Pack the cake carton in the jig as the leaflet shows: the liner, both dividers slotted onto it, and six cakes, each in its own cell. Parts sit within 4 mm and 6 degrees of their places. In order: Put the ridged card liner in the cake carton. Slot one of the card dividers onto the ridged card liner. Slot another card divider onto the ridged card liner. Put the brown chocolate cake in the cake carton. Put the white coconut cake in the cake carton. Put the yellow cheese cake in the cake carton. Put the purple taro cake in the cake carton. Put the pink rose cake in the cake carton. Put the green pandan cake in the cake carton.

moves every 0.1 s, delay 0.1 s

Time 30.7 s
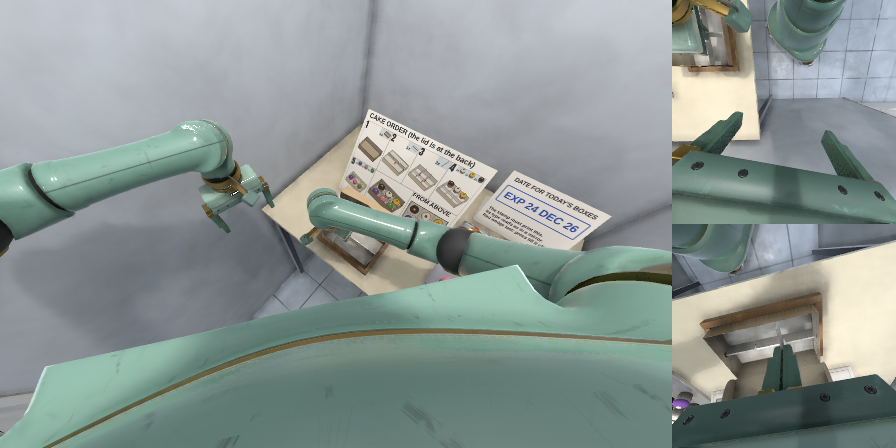C562 R505660330518596521423500564001e560599289 L447621322503600495419499441110e389555279

R503518502497500503500
R500514499495500505500
R500508500493500506500
R501505501492500507500
R501505501492500507500
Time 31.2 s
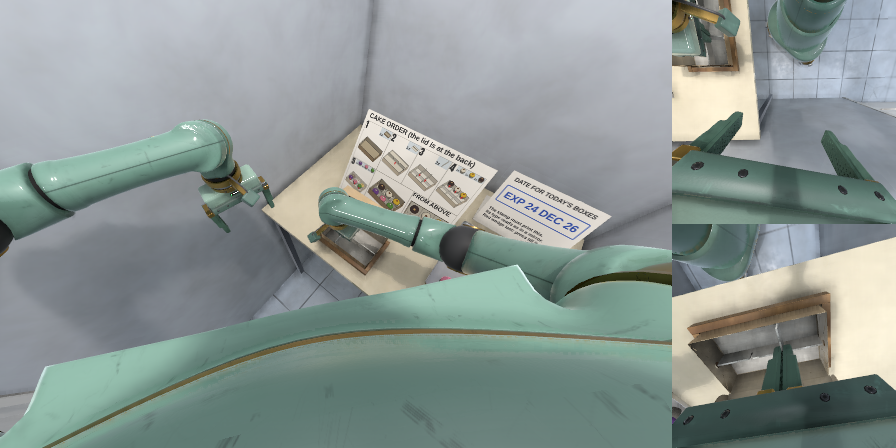C562 R507667331510599512424500564001e563598290 L447621322503600495419499441110e389555279

R501511501494500505500
R500515501497500503500
R500516500
R501513499
R501509499
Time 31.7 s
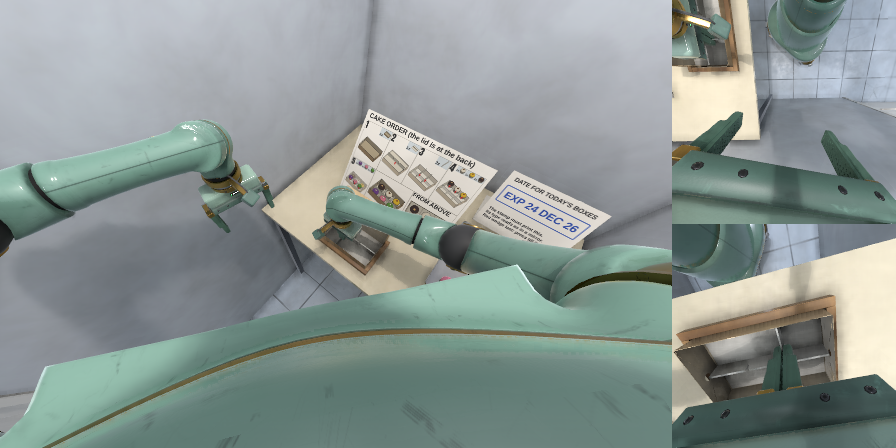C562 R507674332505600506423500564001e562599290 L447621322503600495419499441110e389555279

R500505500
hold
hold
hold
hold
R500500500499500500517
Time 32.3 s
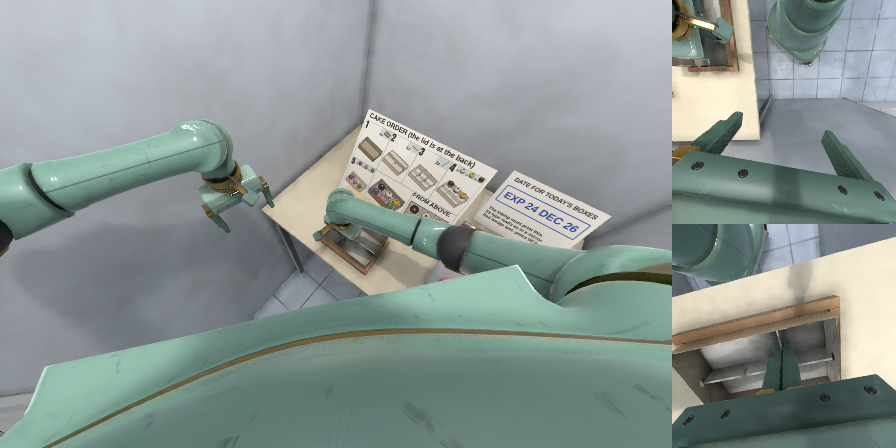C562 R507675332505600506423500564001e561599290 L447621322503600495419499441110e389555279

hold
hold
R500499499
hold
hold
hold
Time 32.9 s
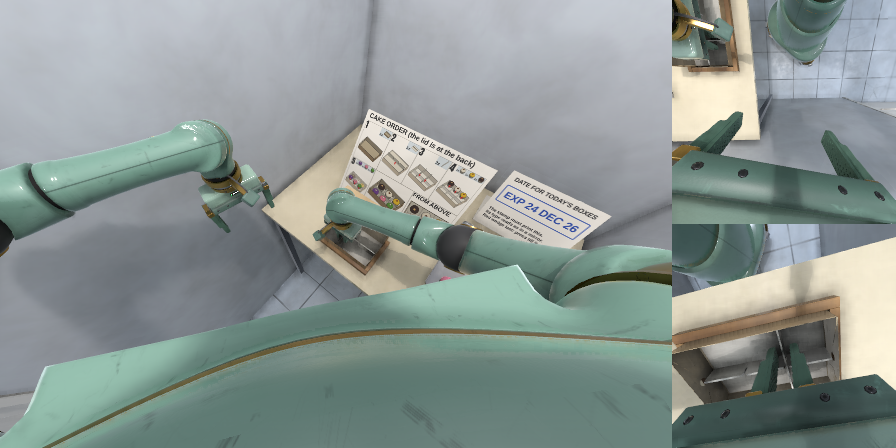C562 R507675332505600505423500564018e561599290 L447621322503600495419499441110e389555279

R499491499
R500482497
R508478491e520499499
R519481483e531500495
R532485474500499500500
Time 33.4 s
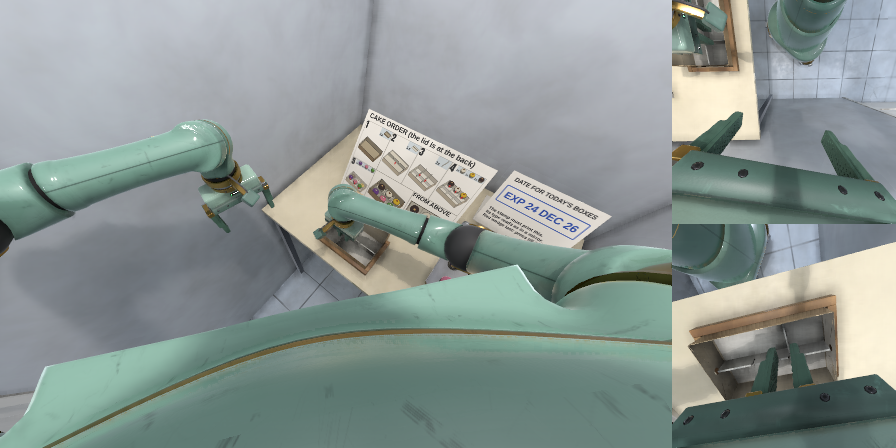C562 R510667328504600506423500564018e569598289 L447621322503600495419499441110e389555279

R542488468500499500510
R548491465500499500500
R548494464499498499500
R549495465499498499500
R549495467499498499500
